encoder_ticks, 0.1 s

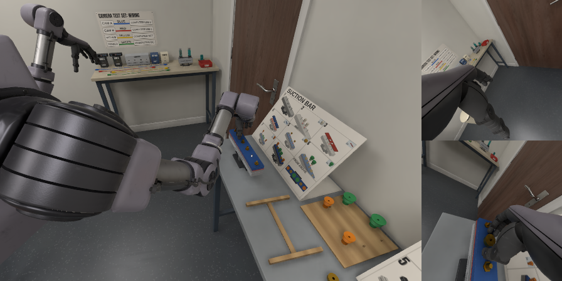R joints 37 4 75 11 -76 -13, 666 -282 104, -1 -1 -100, 98 21 -1, 34, tips 15 22 124, 23 71 125, 5 71 125, -12 42 61, -27 38 56. L joints 48 28 98 29 -108 4, 592 425 346, 0 0 -100, -100 0 0, 96, tips 15 12 123, 26 -105 124, 5 -106 125, -16 -106 122, -40 -102 103. Torso joints 516. Base. Camera -51 -409 623, 74 27 -62, 35 -94 1
2464,2094,2906,2177,1180,1900,34,15,22,124,23,71,125,5,71,125,-12,42,61,-27,38,56,2599,2366,3164,2378,814,2094,96,15,12,123,26,-105,124,5,-106,125,-16,-106,122,-40,-102,103,516,0,0,2048

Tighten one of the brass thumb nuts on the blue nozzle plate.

2530,2154,2815,2411,1112,1583,30,15,26,124,23,68,125,5,69,125,-12,41,65,-27,38,59,2599,2365,3163,2377,814,2093,96,15,12,123,26,-105,124,5,-106,125,-16,-106,122,-40,-102,103,516,0,0,2048
